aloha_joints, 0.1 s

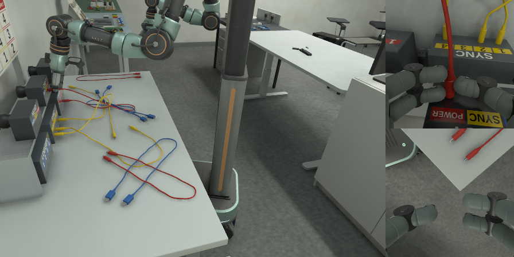R joints -14 12 124 12 -104 22, 351 -271 167, 8 1 -100, 96 -27 8, 24, tips 0 -21 130, 12 20 130, -12 20 131. L joints 11 18 91 15 -86 -66, 541 360 156, 28 6 -96, -41 91 -6, 7, tips 0 13 129, 12 -10 129, -12 -11 130. Torso joints 887. Base. Camera -41 1199 580, 7 -84 -53, -99 -12 5
[0.199, 0.315, 1.586, 0.254, -1.502, -1.143, 0.05, 0.000, 0.013, 0.129, 0.012, -0.010, 0.129, -0.012, -0.011, 0.130, -0.244, 0.213, 2.163, 0.215, -1.819, 0.393, 0.19, 0.000, -0.021, 0.130, 0.012, 0.020, 0.130, -0.012, 0.020, 0.131, 0.887, 0.000, 0.000, 0.000]

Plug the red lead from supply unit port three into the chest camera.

[0.197, 0.315, 1.591, 0.257, -1.503, -1.143, 0.21, 0.000, 0.022, 0.130, 0.012, -0.021, 0.131, -0.012, -0.020, 0.131, -0.247, 0.214, 2.166, 0.215, -1.818, 0.393, 0.19, 0.000, -0.021, 0.130, 0.012, 0.020, 0.130, -0.012, 0.021, 0.131, 0.887, 0.000, 0.000, 0.000]
